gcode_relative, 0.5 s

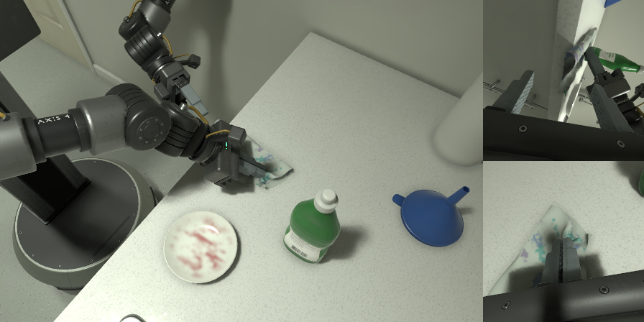R 654 218 17, 60 42 -68, 57 -82 0, 2. L 474 255 10, 91 -26 -31, 30 -8 95, 77. Camera 824 -94 651, -29 42 -86, 82 57 1

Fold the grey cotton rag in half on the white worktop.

T1 G91 G1 X3.1 Y-0.2 Z4.0 A0.0 B0.0 C0.0 S0.0
